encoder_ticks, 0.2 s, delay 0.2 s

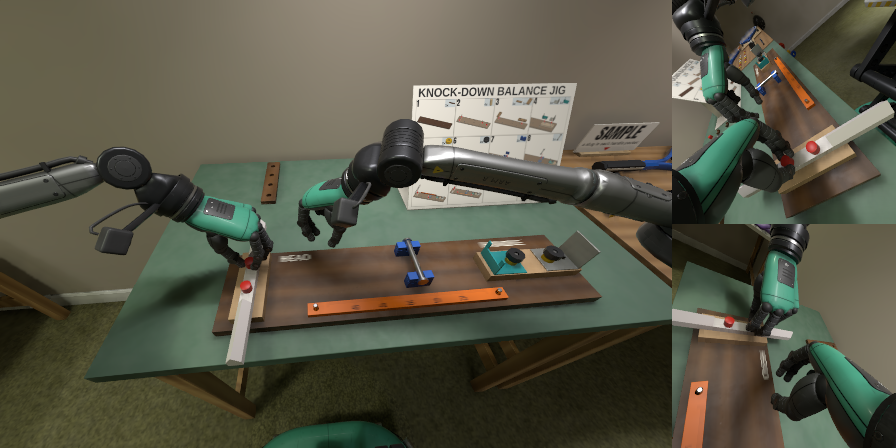R joints 89 46 -82 120 -107 59 -158, 441 -13 103, 0 1 -100, 58 81 1, 25, tips 15 27 124, 24 67 126, 6 67 125, -10 40 66, -21 39 60. L joints 95 64 -93 116 112 -57 -45, 416 126 75, 0 -1 -100, -3 100 -1, 9, tips 15 -35 124, 24 -57 126, 6 -60 125, -10 -43 56, -22 -42 51. Torso joints 237. Base. Head -5 38. Camera 143 -8 440, 70 -7 -71, -9 -100 1
3056,2576,1116,3412,830,2719,245,25,15,27,124,24,67,126,6,67,125,-10,40,66,-21,39,60,3130,2777,989,3366,3321,1403,1540,9,15,-35,124,24,-57,126,6,-60,125,-10,-43,56,-22,-42,51,237,0,0,2048,1990,2480

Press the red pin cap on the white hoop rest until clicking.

3056,2576,1116,3412,830,2719,245,24,15,27,124,23,67,126,6,67,125,-10,40,65,-21,39,59,3125,2776,987,3364,3317,1408,1537,0,16,-42,122,23,-53,124,6,-57,124,-10,-42,57,-22,-41,51,237,0,0,2048,1991,2480
